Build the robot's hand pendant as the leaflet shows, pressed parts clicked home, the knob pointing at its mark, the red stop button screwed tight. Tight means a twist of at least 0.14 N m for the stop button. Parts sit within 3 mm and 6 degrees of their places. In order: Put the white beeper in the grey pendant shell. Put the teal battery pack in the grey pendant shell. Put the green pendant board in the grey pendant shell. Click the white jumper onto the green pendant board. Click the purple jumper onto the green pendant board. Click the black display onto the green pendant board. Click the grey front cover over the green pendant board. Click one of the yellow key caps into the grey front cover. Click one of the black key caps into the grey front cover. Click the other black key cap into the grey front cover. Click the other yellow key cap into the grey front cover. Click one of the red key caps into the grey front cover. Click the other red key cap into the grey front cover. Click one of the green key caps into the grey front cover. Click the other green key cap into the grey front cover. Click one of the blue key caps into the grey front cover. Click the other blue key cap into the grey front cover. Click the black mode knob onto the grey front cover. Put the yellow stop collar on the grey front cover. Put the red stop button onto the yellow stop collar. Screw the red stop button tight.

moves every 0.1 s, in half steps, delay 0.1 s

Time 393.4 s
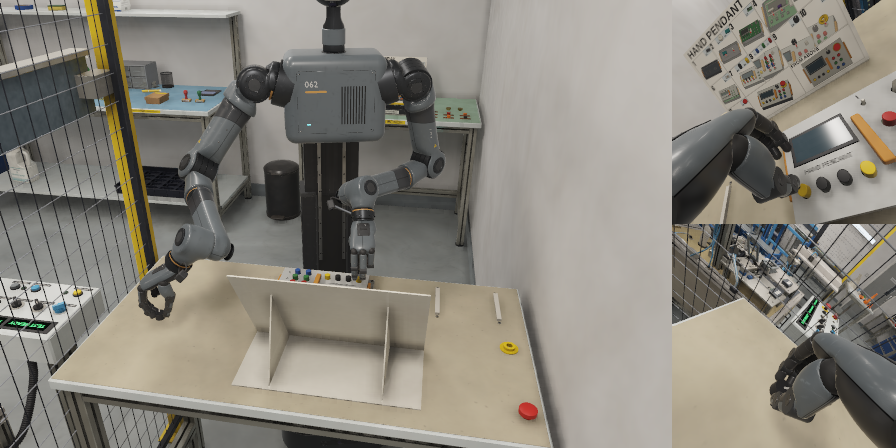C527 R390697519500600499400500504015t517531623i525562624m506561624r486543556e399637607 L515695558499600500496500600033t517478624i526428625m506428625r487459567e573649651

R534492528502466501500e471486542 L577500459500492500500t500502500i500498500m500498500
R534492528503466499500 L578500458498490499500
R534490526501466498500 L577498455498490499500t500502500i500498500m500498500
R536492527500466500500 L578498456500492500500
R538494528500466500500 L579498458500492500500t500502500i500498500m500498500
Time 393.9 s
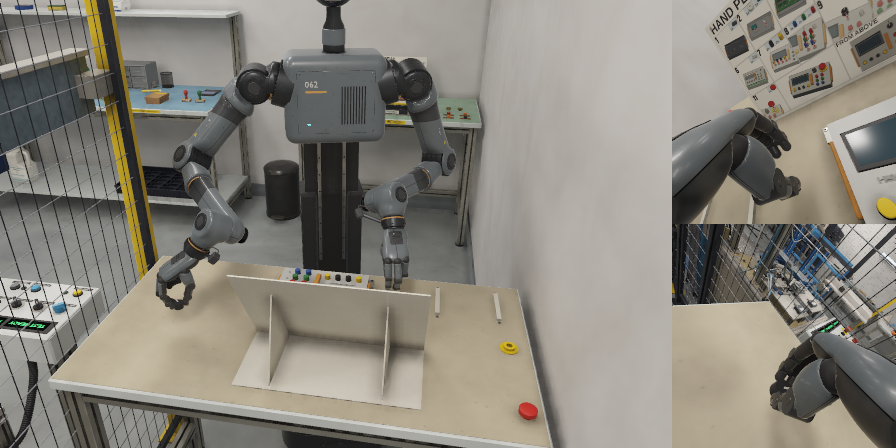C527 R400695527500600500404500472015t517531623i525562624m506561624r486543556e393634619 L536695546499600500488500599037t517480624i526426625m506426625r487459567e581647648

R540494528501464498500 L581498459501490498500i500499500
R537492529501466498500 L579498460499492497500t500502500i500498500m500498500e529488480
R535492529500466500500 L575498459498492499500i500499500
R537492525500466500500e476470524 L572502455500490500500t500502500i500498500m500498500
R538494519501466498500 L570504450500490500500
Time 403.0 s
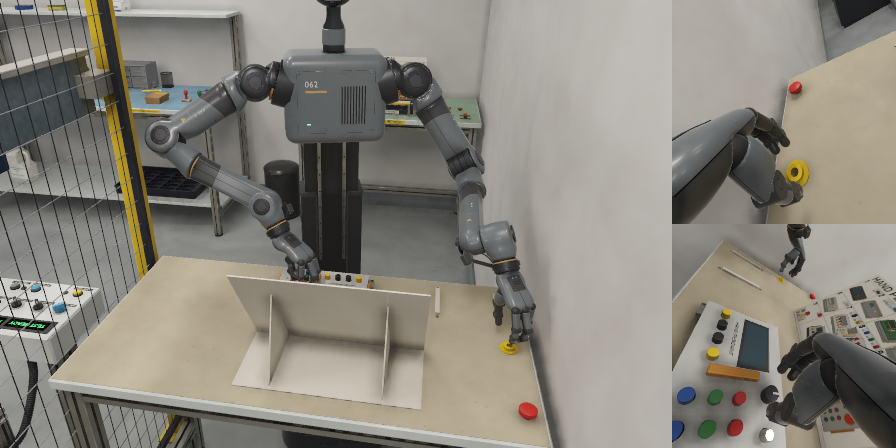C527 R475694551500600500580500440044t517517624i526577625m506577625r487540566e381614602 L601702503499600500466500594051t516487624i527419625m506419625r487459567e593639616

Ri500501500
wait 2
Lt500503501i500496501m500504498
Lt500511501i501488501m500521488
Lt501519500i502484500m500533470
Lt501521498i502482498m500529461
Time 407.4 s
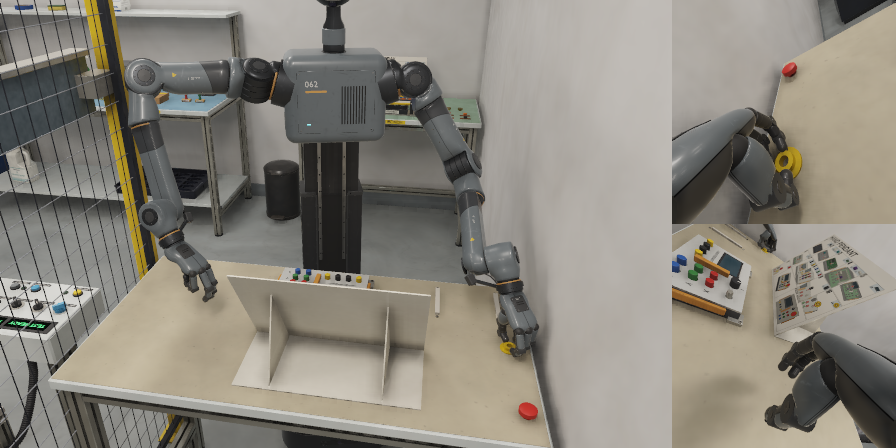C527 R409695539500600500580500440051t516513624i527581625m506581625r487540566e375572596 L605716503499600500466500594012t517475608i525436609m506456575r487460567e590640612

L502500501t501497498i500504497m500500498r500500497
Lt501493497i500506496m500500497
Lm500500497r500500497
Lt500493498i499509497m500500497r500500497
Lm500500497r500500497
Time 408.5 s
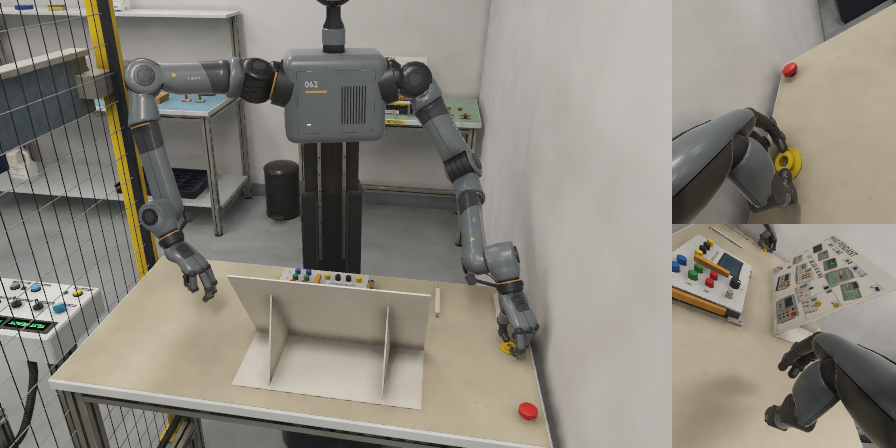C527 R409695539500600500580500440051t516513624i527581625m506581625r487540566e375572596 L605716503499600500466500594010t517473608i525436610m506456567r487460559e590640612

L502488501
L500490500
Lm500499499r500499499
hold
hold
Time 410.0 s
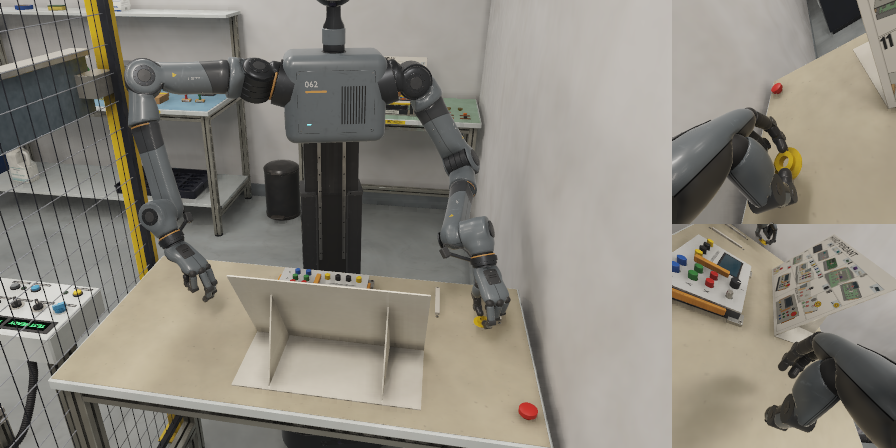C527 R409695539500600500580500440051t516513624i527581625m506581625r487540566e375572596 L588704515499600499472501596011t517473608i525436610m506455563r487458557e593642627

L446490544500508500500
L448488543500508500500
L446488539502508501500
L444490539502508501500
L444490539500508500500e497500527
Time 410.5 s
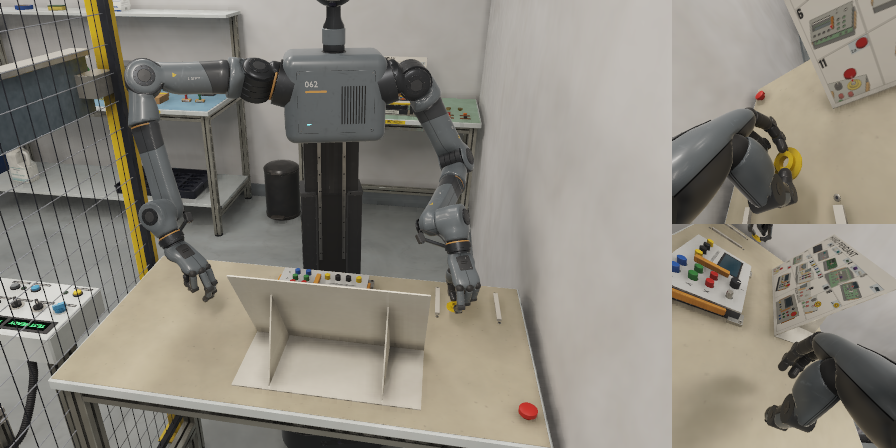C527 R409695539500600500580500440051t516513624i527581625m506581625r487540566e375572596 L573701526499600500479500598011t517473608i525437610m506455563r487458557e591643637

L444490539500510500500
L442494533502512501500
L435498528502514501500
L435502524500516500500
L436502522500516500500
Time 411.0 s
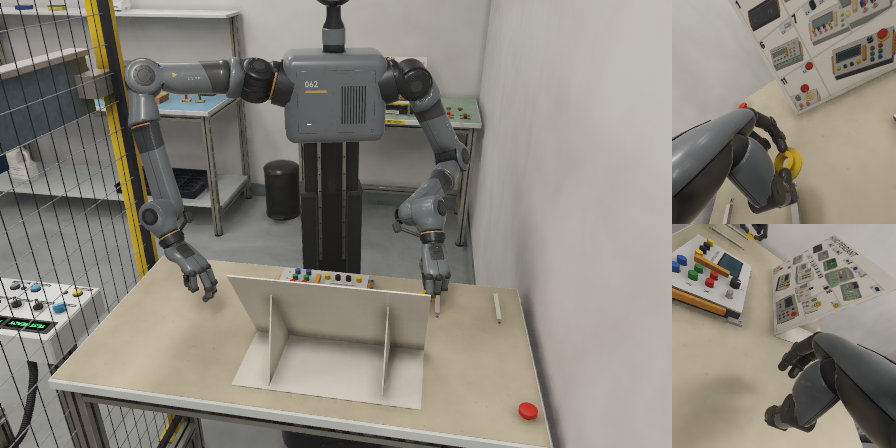C527 R409695539500600500580500440051t516513624i527581625m506581625r487540566e375572596 L556699535499600500490500599011t517473608i525437610m506455563r487458557e589644643

L437502520499516502500
L435498519499516502500
L434498521502516501500
L433498523502516501500
L432496520500516500500
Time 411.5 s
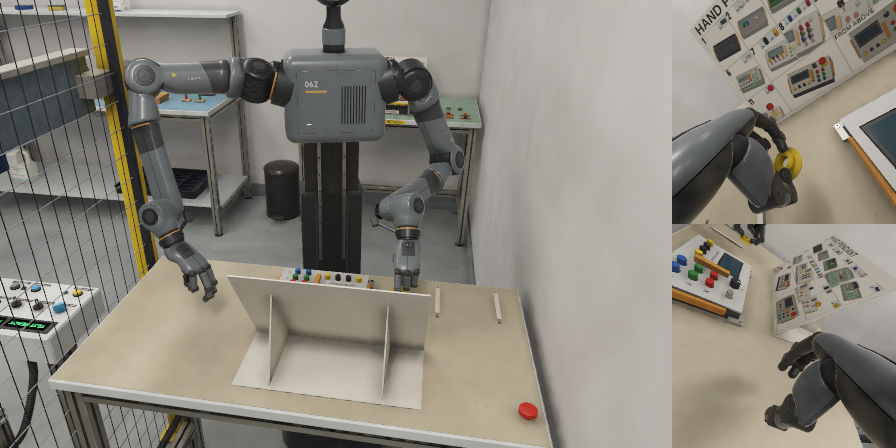C527 R409695539500600500580500440051t516513624i527581625m506581625r487540566e375572596 L538699540499600500505500600011t517473608i525437610m506455563r487458557e585646643

L433494519500516500500
L436496518499516502500t502494498i499509495r500499500e490506489
L432496520499516502500
L433496523500516500500
L433498523502516501500
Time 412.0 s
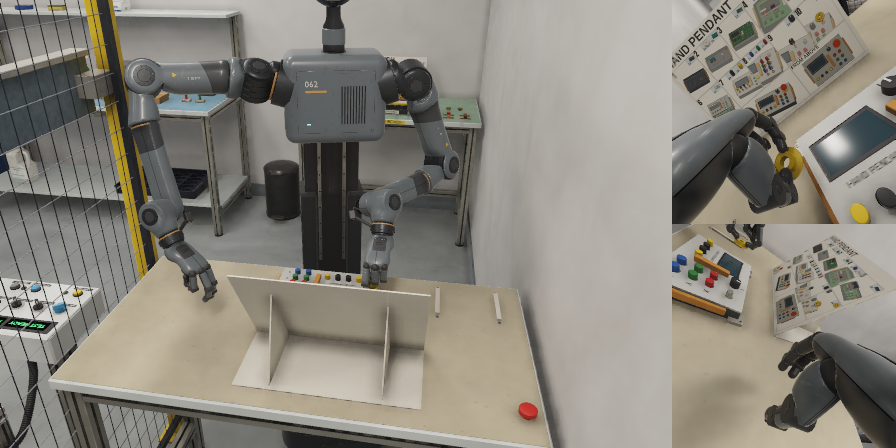C527 R409695539500600500580500440051t516513624i527581625m506581625r487540566e375572596 L520698546499600500520501598011t518473608i525437609m506455563r486457557e581648642

L432500516502516501500
L431498507500516500500
L431500503500518500500
L429502502499518502500
L431502503499518502500
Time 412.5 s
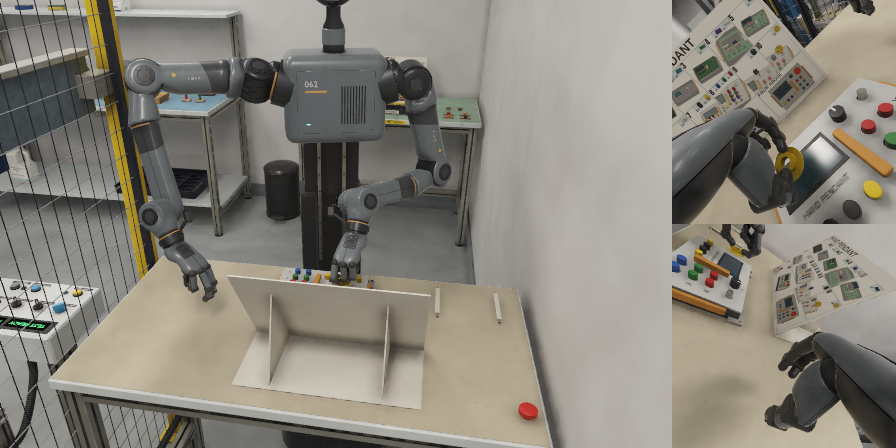C527 R409695539500600500580500440051t516513624i527581625m506581625r487540566e375572596 L501698548499600500535500594011t518473608i525437609m506455563r486457557e574651636

L432500505500518500500
L431498507500518500500e474504465
L431496507499518502500
L432498505499518502500
L430498504502518501500
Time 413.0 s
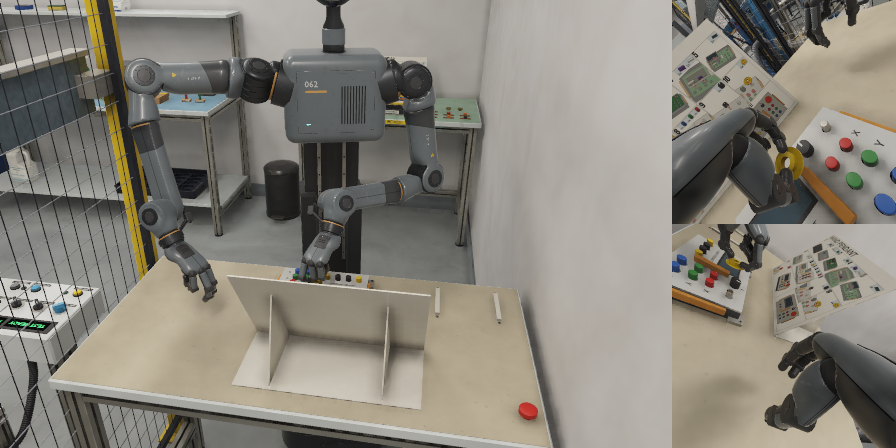C527 R409695539500600500580500440051t516513624i527581625m506581625r487540566e375572596 L482698550499600500551501586011t518473608i525437609m506455563r486457557e566652627

L430498506502518501500e478496447
L433498508500518500500e484492443
L447506505500514500500
L460512502499510502500
L479516502499506502500
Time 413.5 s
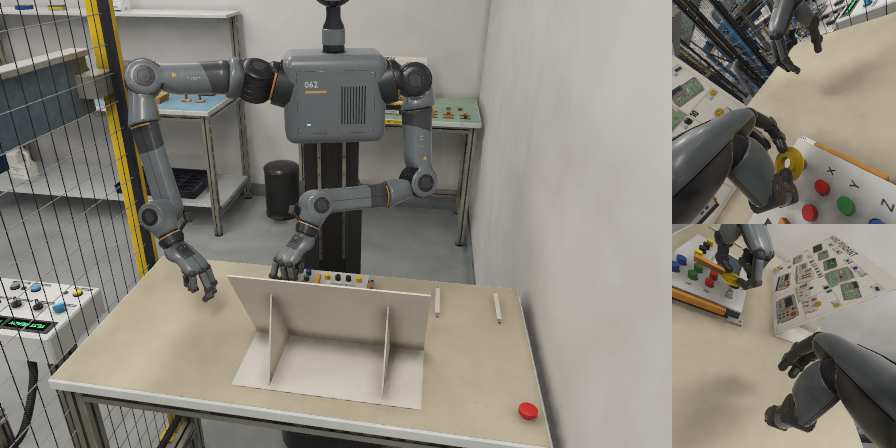C527 R409695539500600500580500440051t516513624i527581625m506581625r487540566e375572596 L465698551499600501563500578011t518473608i525437609m506455563r486457557e559651616

L495514502
L502512501
L503508499t501493497
L503506499
hold
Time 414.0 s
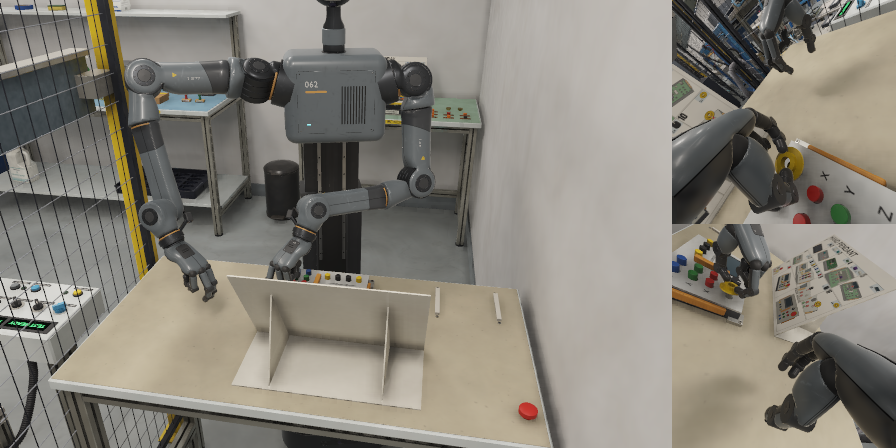C527 R409695539500600500580500440051t516513624i527581625m506581625r487540566e375572596 L463701551499600500564501577011t518473608i525437609m506455563r486457557e557651615

hold
hold
L501500498505500493500
L499502497508500486500
L495502496509500484500
L495502498508500486500
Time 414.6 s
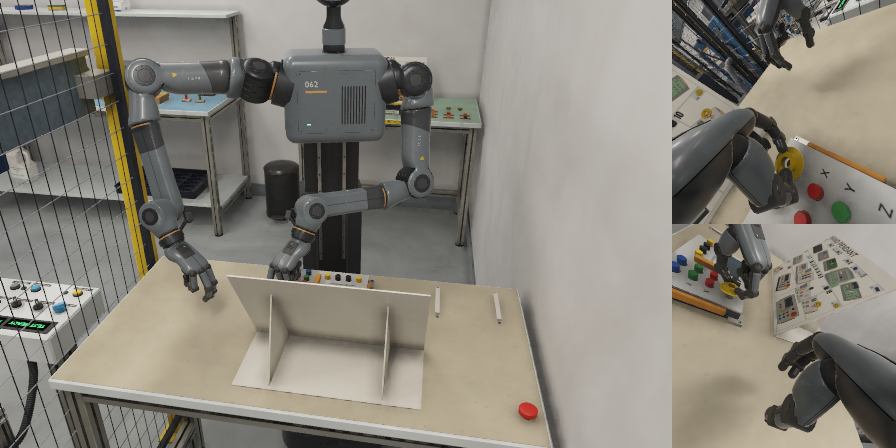C527 R409695539500600500580500440051t516513624i527581625m506581625r487540566e375572596 L463702551504600503564495577011t518473608i525437609m506455563r486457557e555651613

L498502499506500492500t501492496i500507497
L500504500
L502506501
L502506501
L502506501
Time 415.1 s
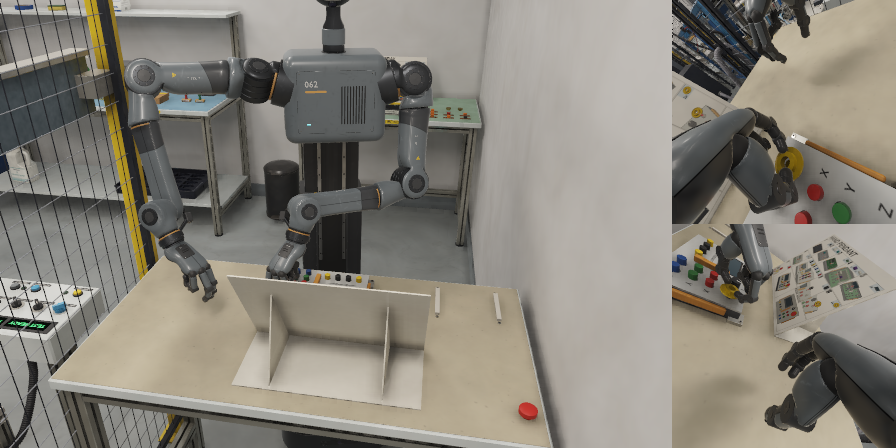C527 R409695539500600500580500440051t516513624i527581625m506581625r487540566e375572596 L463703551510599508564488576010t518473608i525437609m506455563r486457557e552650611

L501506498
L501506498
L500506500
hold
hold
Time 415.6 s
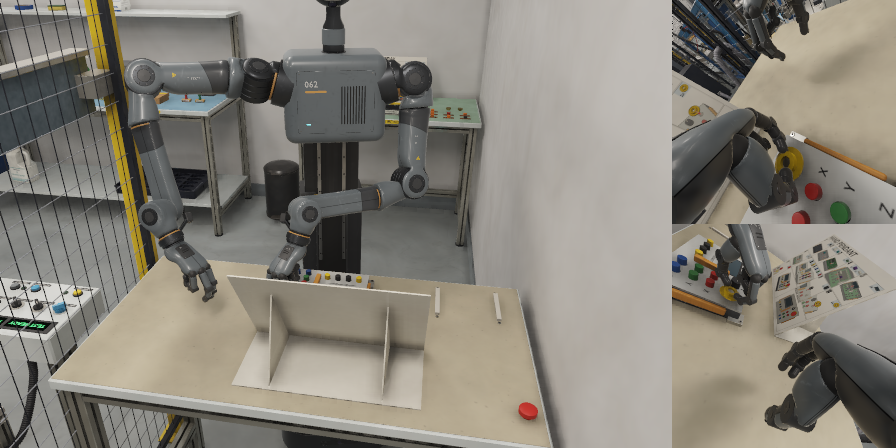C527 R409695539500600500580500440051t516513624i527581625m506581625r487540566e375572596 L463705551510599508564488576010t518473608i525437609m506455563r486457557e552650611

hold
L500502500
L500504500497500501500
L500506500497500503500
L500506500498500504500
L500508500498500504500
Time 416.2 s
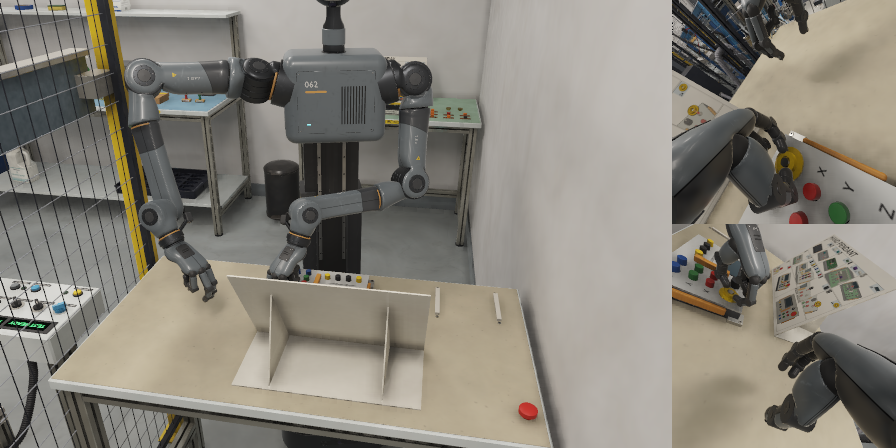C527 R409695539500600500580500440051t516513624i527581625m506581625r487540566e375572596 L463706551509599506564489576010t518473608i525437609m506455563r486457557e552650611

L500508500498500505500
L500506500495500507500
L500508500495500507500
L502510501497500507500
L502512501497500507500
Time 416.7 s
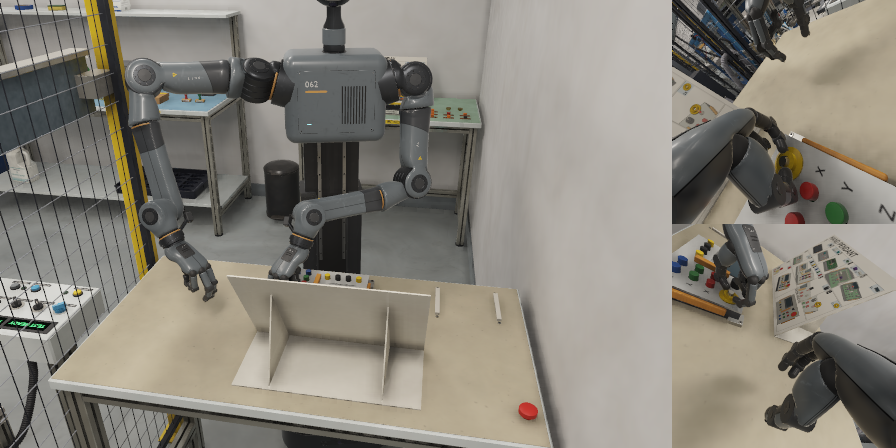C527 R409694539500600500580500440051t516513624i527581625m506581625r487540566e375572596 L463707551504600503564495577010t517473607i525437609m506455563r486457557e554651613

L500514500t501494498
L501514498499500502500
L501516498
L501514498500500500500
hold
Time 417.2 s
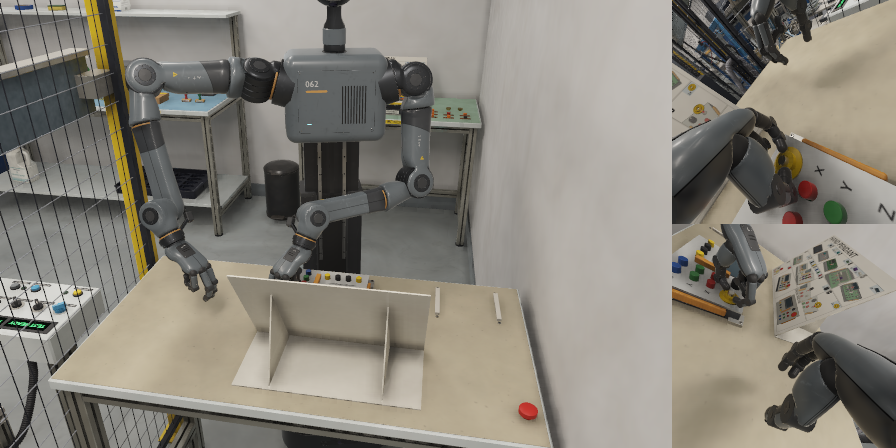C527 R409694539500600500580500440051t516513624i527581625m506581625r487540566e375572596 L463707551500600501564499577010t517472607i525436609m506455563r486457557e556651615

hold
L501510498
L501504498
L501500498
L498498499
L498498499
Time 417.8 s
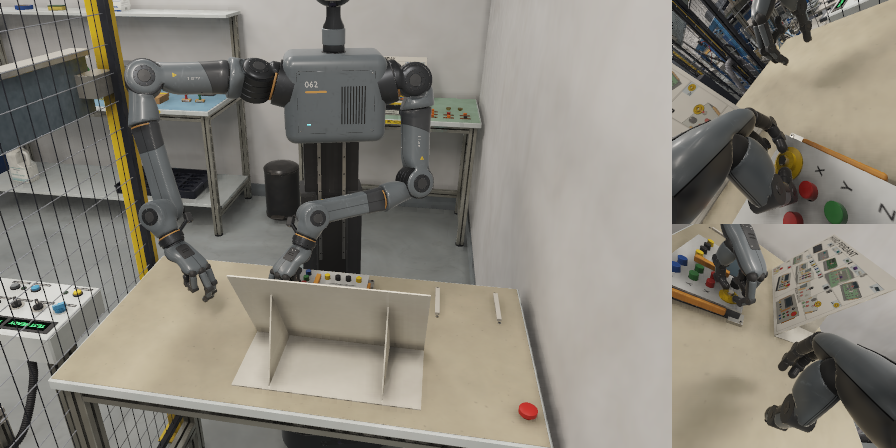C527 R409695539500600500580500440051t516513624i527581625m506581625r487540566e375572596 L463707551500600501564499576010t517473607i525436609m506455563r486457557e556651615

hold
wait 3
L500500500t501497499i500504498
Lt500500499i500501500
Lt500501500i500499500
Lt500502500i500498500
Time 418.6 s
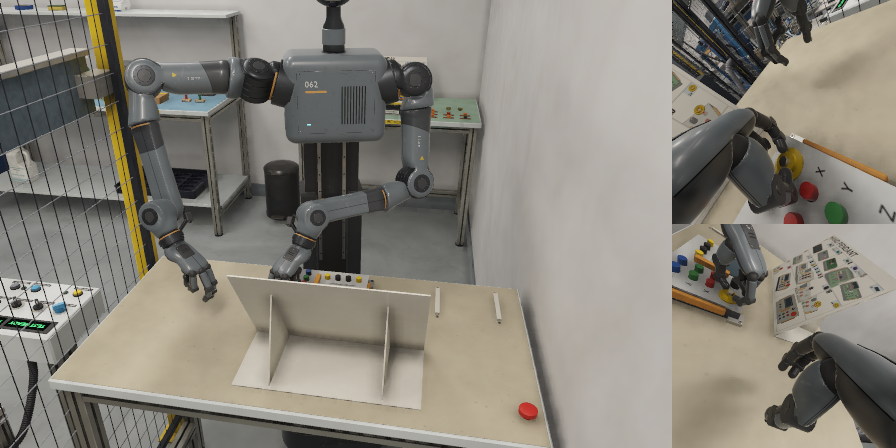C527 R409695539500600500580500440051t516513624i527581625m506581625r487540566e375572596 L463707551500600501564499577011t517473607i525437609m506455563r486457557e556651615

Lt500503500i500497500
Lt500503500i500496500m500500501
Li500496500m500501505r500502504
Lm500500506r500503506
L500496500m500500506r500502507
L502492501m500500506r500501506
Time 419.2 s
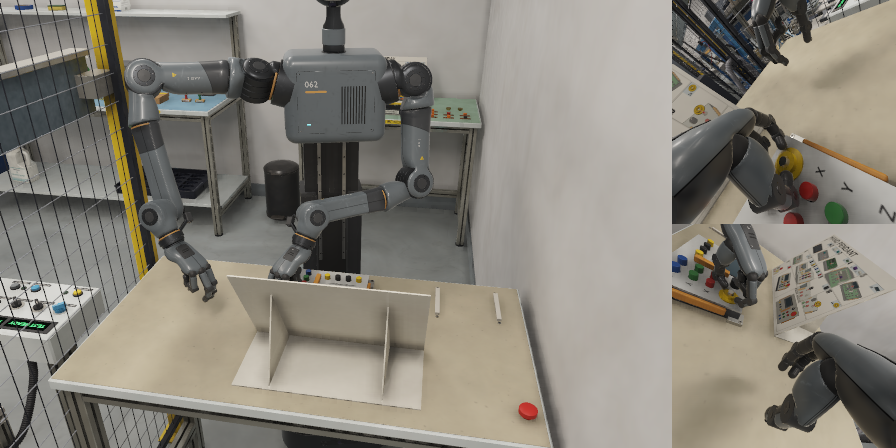C527 R409695539500600500580500440051t516513624i527581625m506581625r487540566e375572596 L463707551500600501564499577017t517477607i526431609m506455568r487460561e556651615

L502482501t500503500i500497499m500501505
L500472500r500500502e506496492
L500466500t500504500i500495500m500500502
L506468501t500504500
L506476501
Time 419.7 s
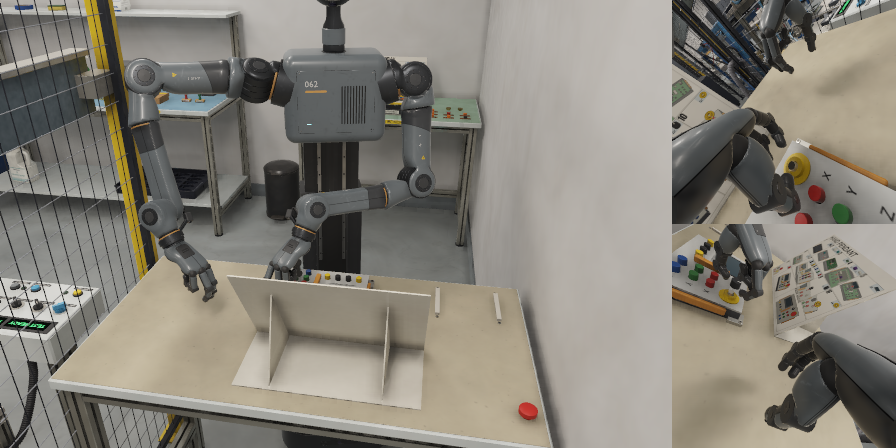C527 R409695539500600500580500440051t516513624i527581625m506581625r487540566e375572596 L463700551500600501564499577022t517480607i526427609m506456575r487460566e557651614

Lt500501500i500499500
hold
L500498500
hold
R499498497 L507496499500498500500t500501500i500499500
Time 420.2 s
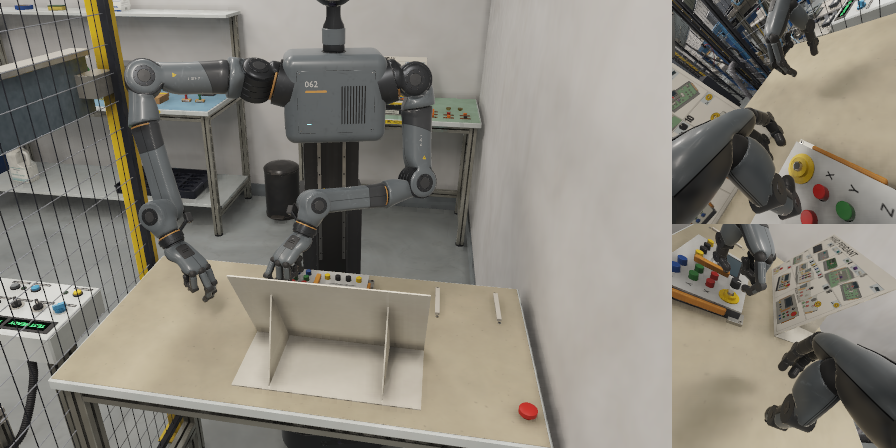C527 R409695539500600500580500440051t516513624i527581625m506581625r487540566e375572596 L464698551500600501564499577025t517482607i527425609m506456575r487460566e558651614

R500496491 L519490497500496500500
R500490480 L537478496499494502500t500502500i500498500
R500484470e505498489 L557466494499490502500
R501480463 L571460492499486502500t500503501i500497500
R500478461e506498487 L579460489500484500500
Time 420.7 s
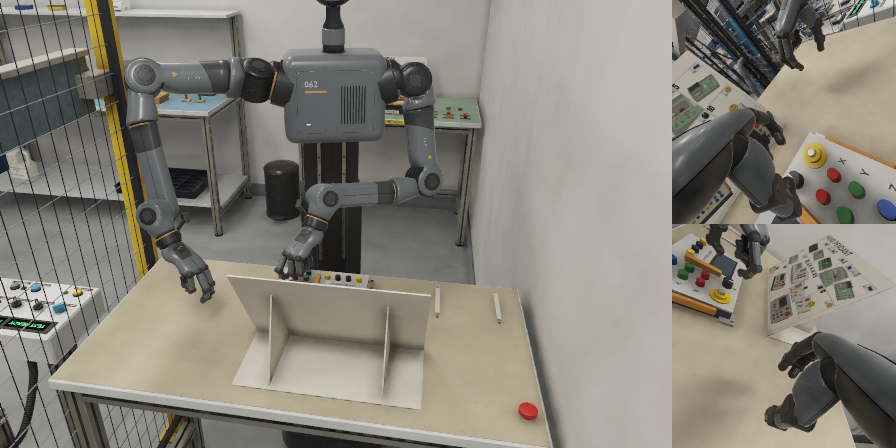C527 R409692534500600500580500440051t516513624i527581625m506581625r487540566e376572594 L473692550499600501559500580028t517484607i527423609m506456575r487460566e563651616

R497476457 L583462486500482500500t500503503i500497503
R497476457e506500485 L585464485500480500500
R497476457 L585466485501480498500t500503503i500498503
R498478460e506504487 L585468485501480498500i500499502
R498478460 L584470482501480498500t500502503i500498503e539486519
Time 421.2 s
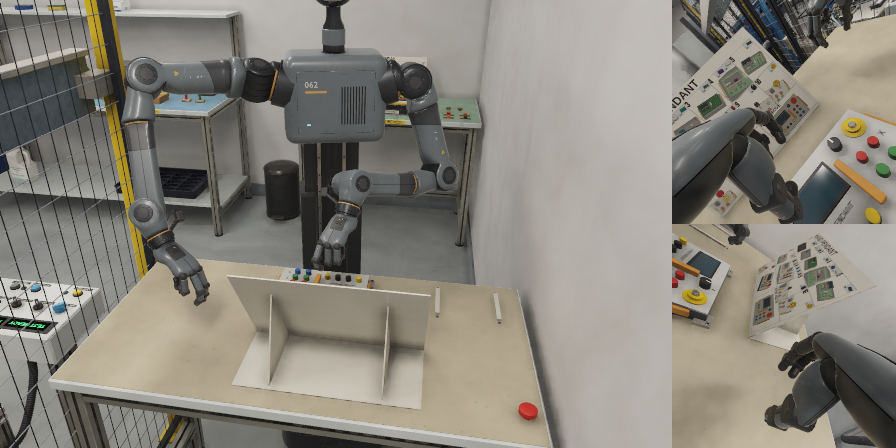C527 R408686522500600500580500440051t516513624i527581625m506581625r487540566e378571590 L496682546498600500544501590034t517489611i527419613m506456575r487460566e576650624

R496478463 L583472480501480498500
R498474464e505498489 L583470475499482497500t500502503i500497503
R497472466 L583472471499484497500i500498502
R497470468e504496495 L582472468500486496500t500502503i500498503
R499466467 L583472464498486495500
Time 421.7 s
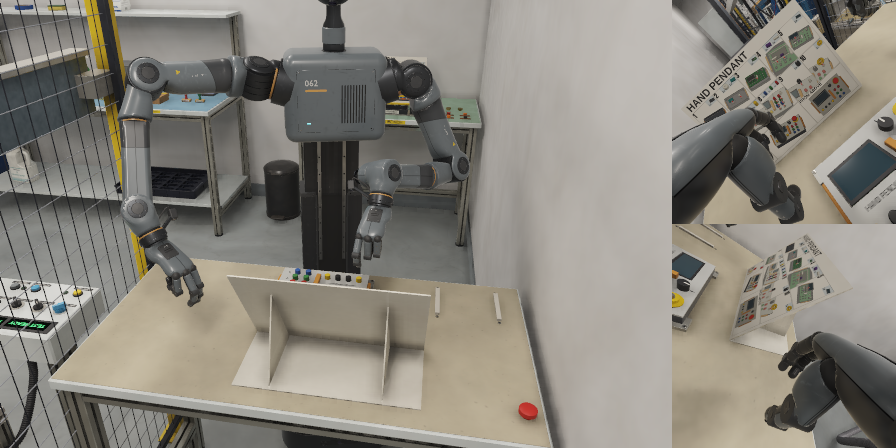C527 R407679512500600500580500440051t516513624i527581625m506581625r487540566e379570587 L519674540500600500529500596039t516491615i527416617m506456575r487460566e585645628

R500466470 L587470462498486495500t500502503i500498503
R501464468e503496493 L586468463500486496500
R501462472 L587472466500486496500t501501503i500498503
R499460478 L588476464497484497500t501501502
R503458479 L586476463497484497500t500503503i500498503
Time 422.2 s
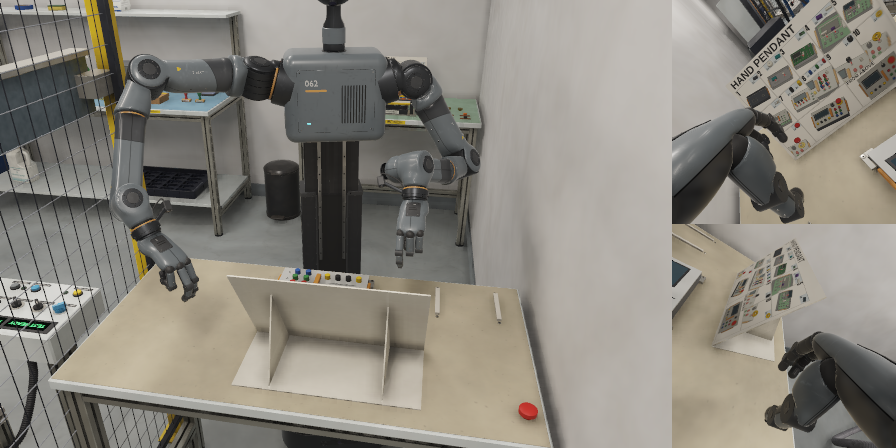C527 R408669504500600500580500440051t516513624i527581625m506581625r487540566e381569585 L543666530503600499516500599043t517494620i527412621m506456575r487460566e593641627

R504458482e501490503 L583476464498486495500i500499502
R502458481 L579474465500486496500t500503503i500498503
R498458479 L576472461500486496500
R499458478 L569472452498486495500t500503501i500498501
R501460478 L559474441498490495500t500502500e512480457
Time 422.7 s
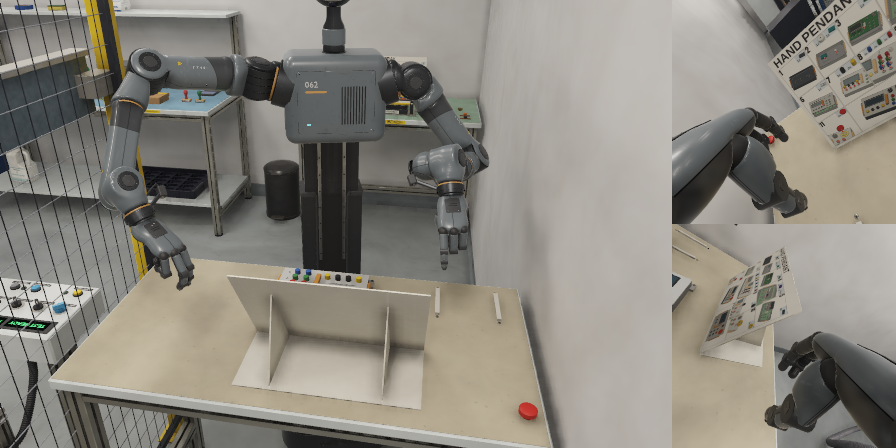C527 R408658499500600500580500440051t516513624i527581625m506581625r487540566e381565585 L565659520507600499502501600049t517498623i528409625m506456575r487460566e598637624

R499458478 L548472429498492495500t500503500i500497500
R500460476 L539468421498492495500
R500460476 L533466419498494495500t500504500i500496500
R500458476 L535464421498494495500
R501456478 L535466421496494494500t500504500i500496500
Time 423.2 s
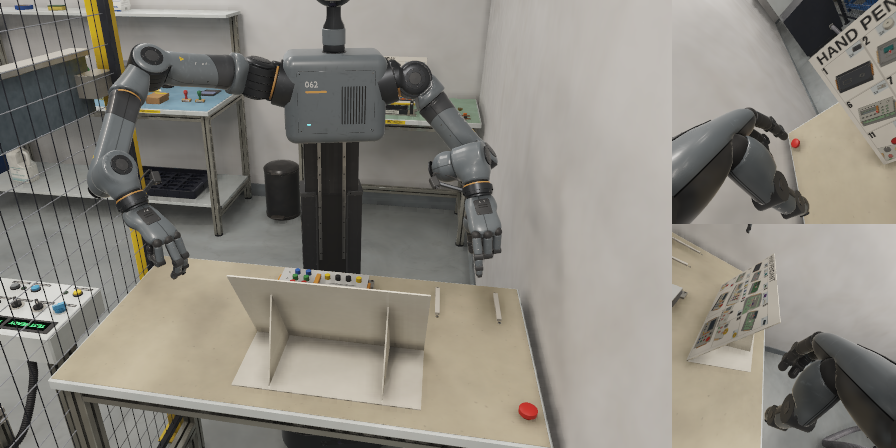C527 R408647493500600500580500440051t516513624i527581625m506581625r487540566e383562583 L578651499512599498495502600056t516503623i528405625m506456575r487460566e599632608

R503456477 L530472421495494496500
R502460477 L525476417497496497500t500504500i500496500
R500466480e506502492 L521480411497498497500
R500476485 L518482405497500497500t500504499i500496499
R498486490 L517484407498502495500
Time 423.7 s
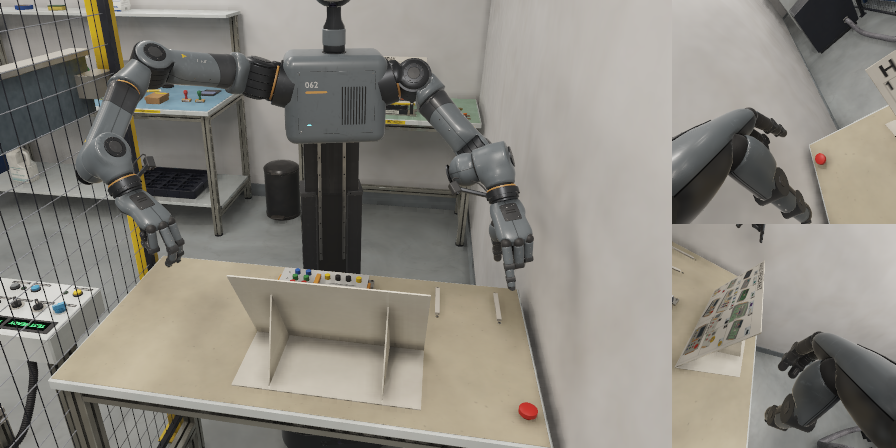C527 R408636487500600500580500440051t516513624i527581625m506581625r487540566e385560581 L586644477515599498491504600065t516508623i529399625m506456575r487460566e594623589

R501492494 L514484414t500504499i500497499
L512488422497500497500t501502499
L509490440t501502499
L505492463
L504494482
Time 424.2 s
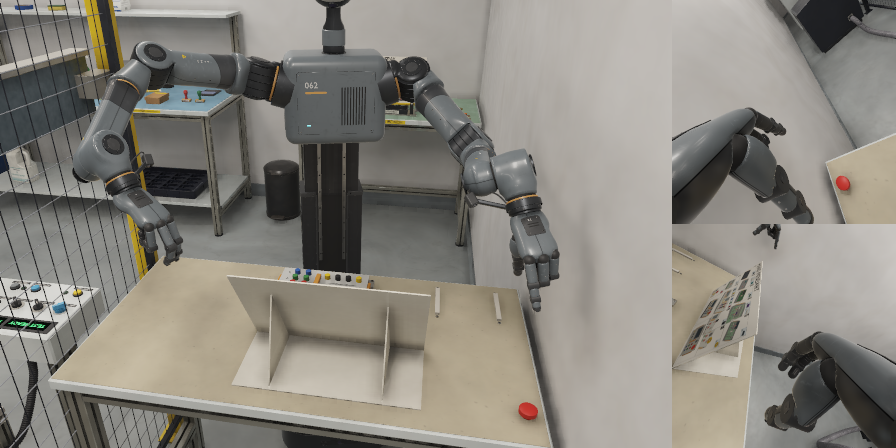C527 R408635486500600500580500440051t516513624i527581625m506581625r487540566e386560580 L589640456517598497492504600071t517513622i529396624m506456575r487460566e584609572

Li500499500
hold
hold
hold
hold
hold
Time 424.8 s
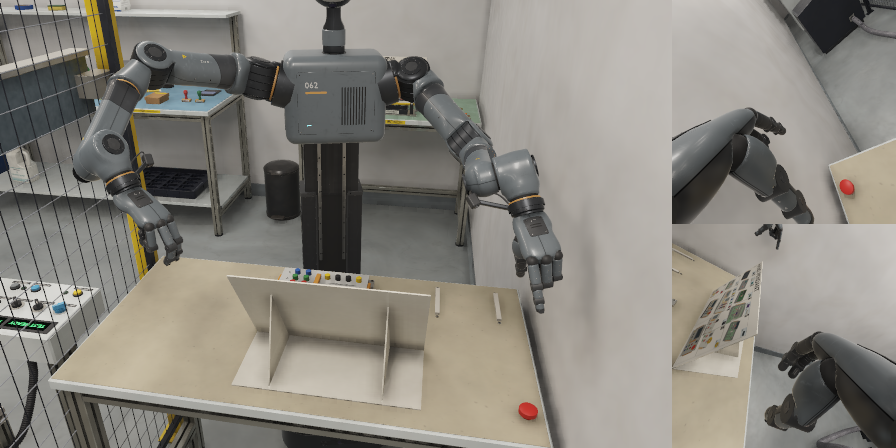C527 R408635486500600500580500440051t516513624i527581625m506581625r487540566e386560580 L590640455518598496492505600071t517513621i529395624m506456575r487460566e582608570

Lm500500501
Lm500499513
Li500499500m500488534
Lm500458545
Lm500445533
Lm500452514
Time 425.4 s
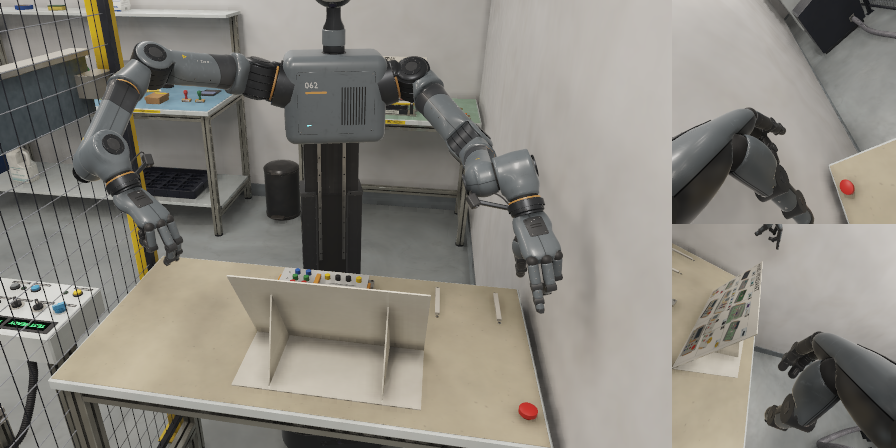C527 R408635486500600500580500440051t516513624i527581625m506581625r487540566e386560580 L590640455518598496492505600084t517513621i529395624m506431619r487460566e582608570

Lm500474501
hold
hold
R499502502 L500502500
R499508502 L500510500
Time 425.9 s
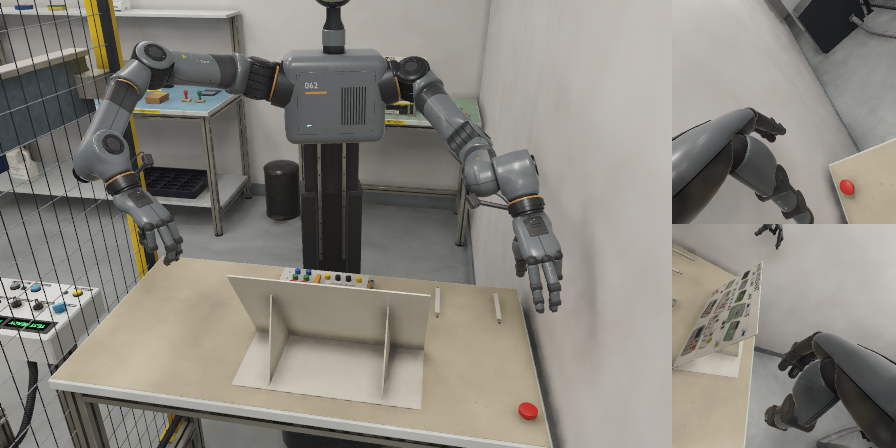C527 R408635486500600500580500440051t516513624i527581625m506581625r487540566e386560580 L590640455518598496492505600096t517513621i529395624m506393624r487460566e582608570

R500518500e497522501 L500520500e502516501
R500530500e497536501 L500530500e503530499
R500540500e499542502 L500538500e503540499
R501544498e501544498 L498544499e500542500
R500552500e501546498 L500552500e497544501
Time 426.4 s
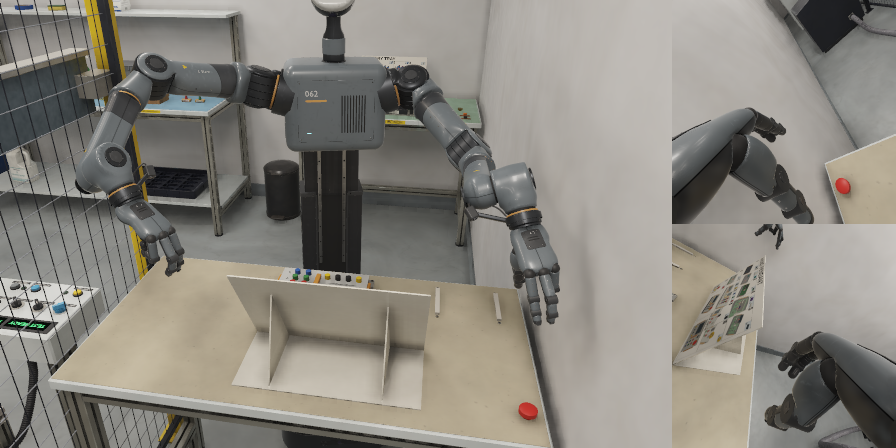C527 R408643486500600500580500440051t516513624i527581625m506581625r487540566e386567580 L590648455518598496492505600096t517513621i529395624m506393624r487460566e582613570

R500548500e501542498 L500548500e497542501
R500542500e500540500 L500542500e500540500
R500538500e500540500 L502538501e502540501
R501540503e499542502 L502540501e500542500
R499542502e499542502 L500542500e500542500
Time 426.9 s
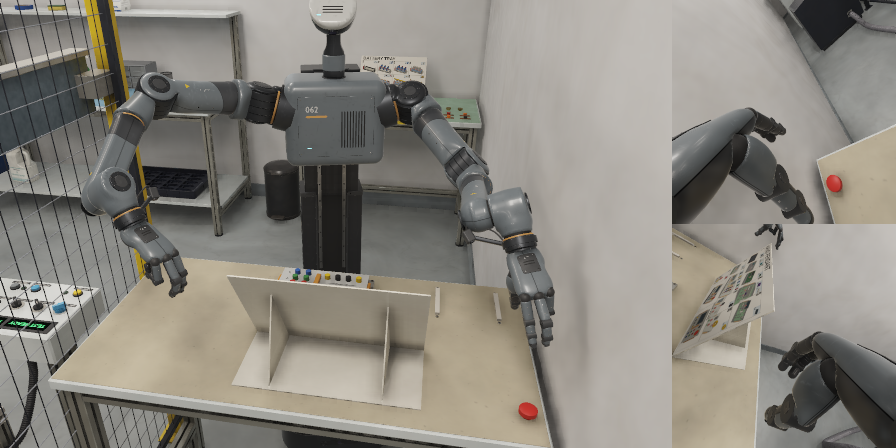C527 R408655486500600500580500440051t516513624i527581625m506581625r487540566e386579579 L590660455518598496492505600096t517513621i529395624m506393624r487460566e582625570

R500544500e500544500 L499542502e500542500
R500538500e500540500 L500536500e500540500
R500536500e500538500 L500538500e500540500
R500540500e500540500 L500542500e500540500
R499542502e500542500 L501542503e500542500
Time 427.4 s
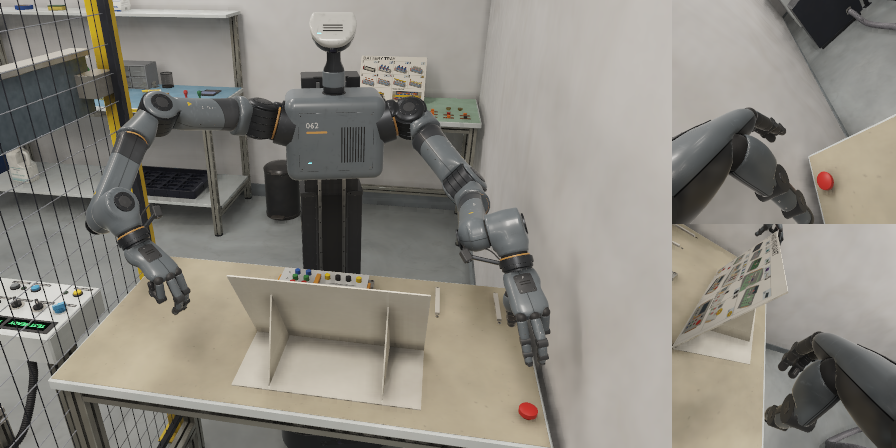C527 R408666486500600500580500440051t516513624i527581625m506581625r487540566e386590580 L590671455518598496492505600096t517513621i529395624m506393624r487460566e582636570

R500540500e500540500 L500540500e500542500
R500540500e500542500 L500540500e500542500
R502542501e500542500 L500540500e500542500
R500540500e500542500 L500540500e500542500
R500540500e500542500 L500542500e500542500
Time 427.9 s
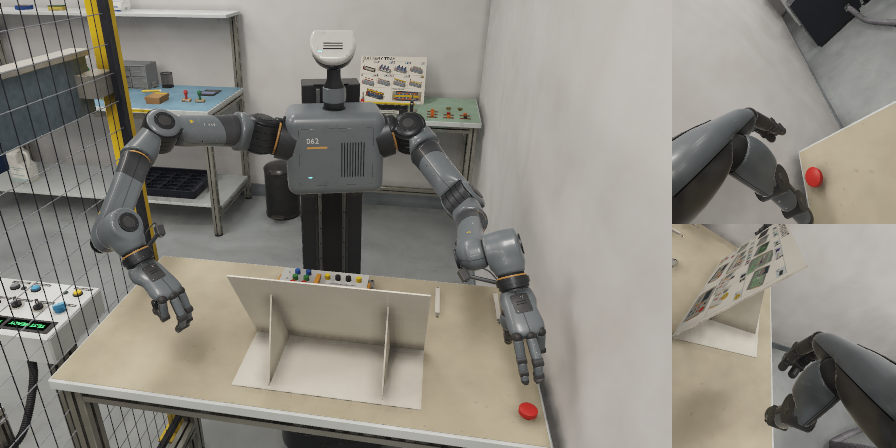C527 R408678486500600500580500440051t516513624i527581625m506581625r487540566e386601579 L590683455518598496492505600096t517513621i529395624m506393624r487460566e582647570

R500540500e500542500 L500540500e500542500
R499544502e500544500 L500544500e500544500
R500544500e500544500 L500544500e500544500
R500542500e500542500 L501542503e502542501
R502534501e499538502 L501532503e502538501
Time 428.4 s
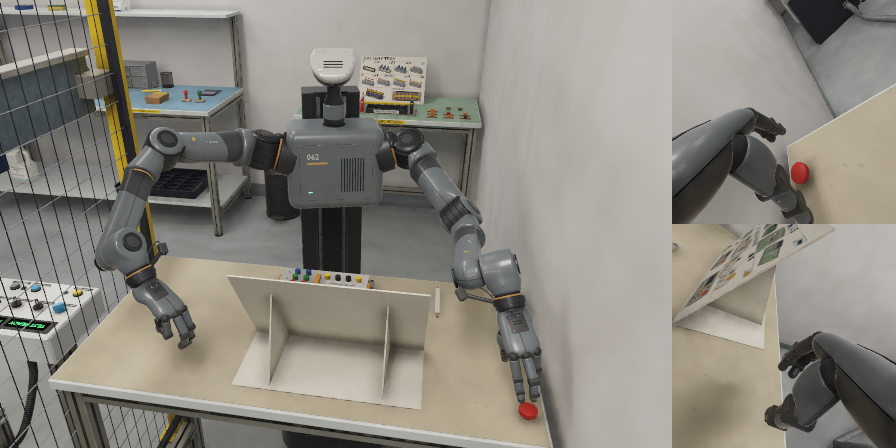C527 R408689486500600500580500440051t516513624i527581625m506581625r487540566e386613580 L590694455518598496492505600096t517513621i529395624m506393624r487460566e582659570

R499524502e499532502 L500522500e501532498
R499512502 L500512500
hold
hold
hold
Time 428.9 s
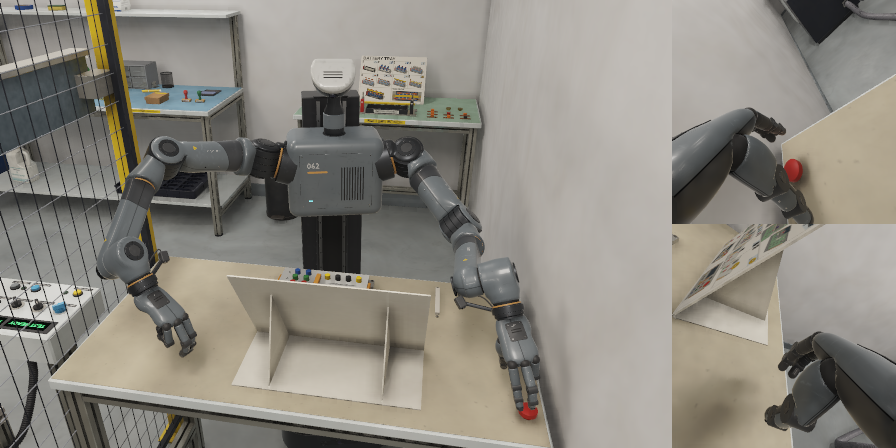C527 R408694486500600500580500440051t516513624i527581625m506581625r487540566e386619580 L590698455518598496492505600096t517513621i529395624m506393624r487460566e582666570

hold
L501504498t500498501i500501500m500502500
L504506495t500494502i500503501m500503500
L510508493t500493502i500504500m500506500
L517510492t500492501i500505499m500508500
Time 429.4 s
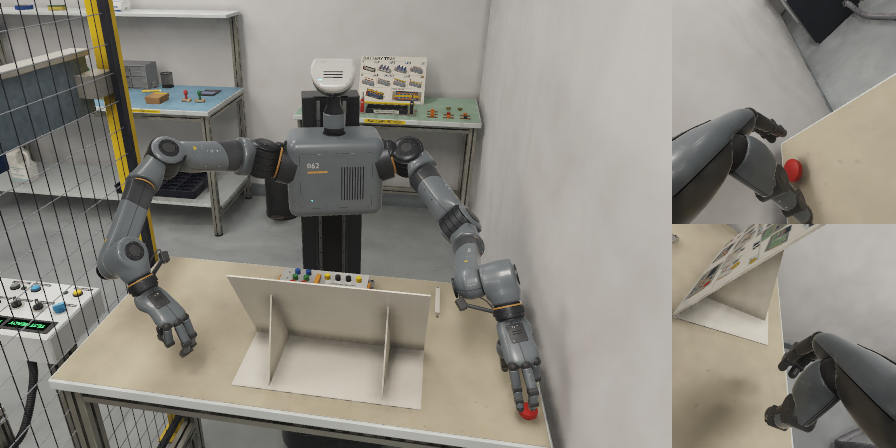C527 R408694486500600500580500440051t516513624i527581625m506581625r487540566e386619580 L590699454517598496492505600095t517509623i529399625m506396624r487460566e582665570

L517512490t500491500i499508499m500511500
L517512490t500498501i500498499m500501500
L518514488t500505499i500498499m500502500
R500500500 L518518488t500501499i500504500m500506500
L512520492t500492499i499511500m500512500
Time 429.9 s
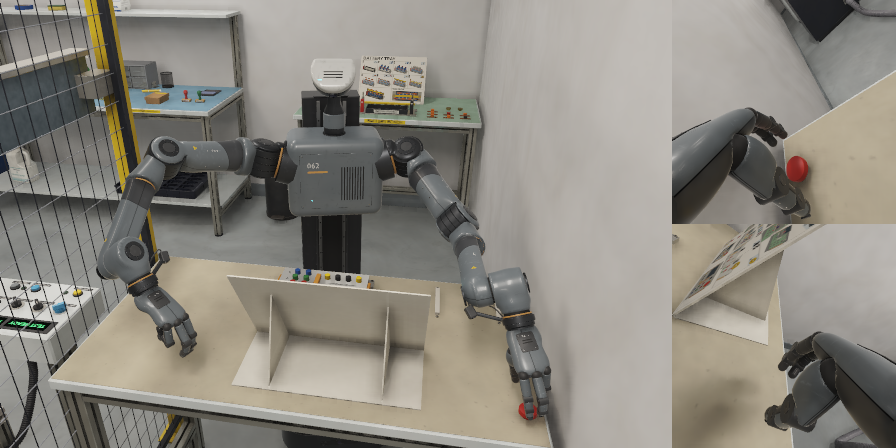C527 R408694486500600500580500440051t516513624i527581625m506581625r487540566e386619580 L595703451517598497492505600085t517505624i528403625m506404624r487460566e580663567

L507522494t500490499i499512500m500511500
L506520496t499491499i500504500m500505500
L505518498t500496500i500504500m500503500
L502516501t500495500
L498510499m500502500
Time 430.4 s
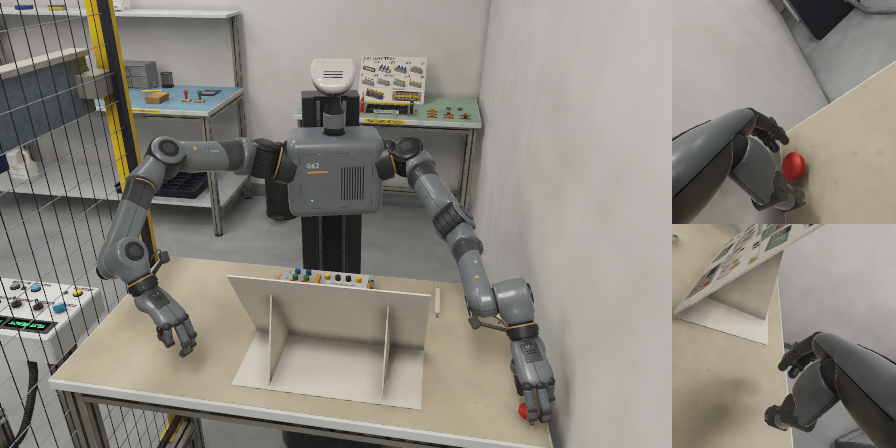C527 R408694486500600500580500440051t516513624i527581625m506581625r487540566e386619580 L597708450517598496492505600060t517493624i527416625m506416624r487460566e577661566

L500512500t500498500
L500512500t500498500i500501500m500501500
L499512502t500493500i500504500m500504500r500500499
Lt500497500i500501500m500501500r500500501
Lt500501500m500499500r500500501
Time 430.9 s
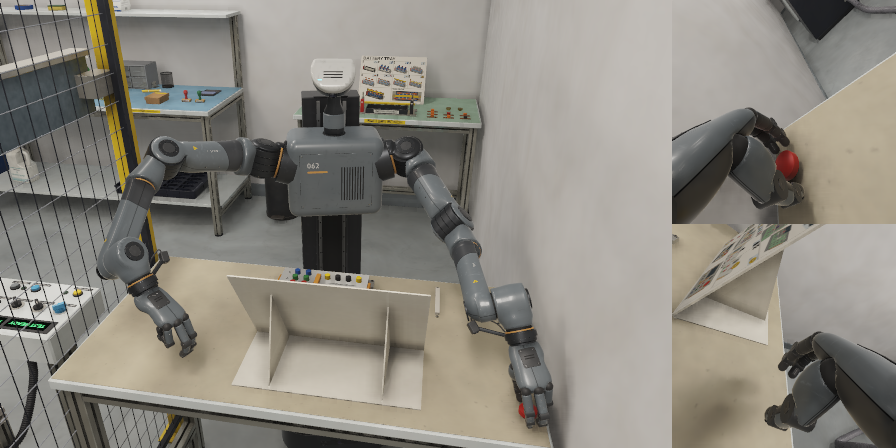C527 R408694486500600500580500440051t516513624i527581625m506581625r487540566e386619580 L597712450518598496492505600051t517487624i527419625m506420624r487460566e576662566

L500500500t500502500
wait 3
L502498501t500499500
Lt500494500i500502500m500502500r500500499
Lt500498500
Lt500495500i500505500m500505500
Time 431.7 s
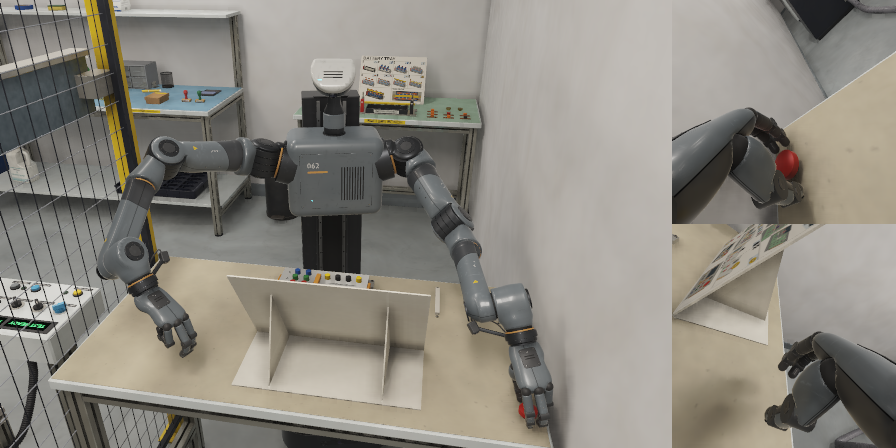C527 R408694486500600500580500440051t516513624i527581625m506581625r487540566e386619580 L597711450518598496492505600052t517487624i527419625m506418624r487460567e576662566

Lt500496500i500505500m500505500
Li499505500m500505500r500500501
Lt500497500i499506500m500505500
Lt500497500i499506500m500505500
Lt500496500i499506500m500505500
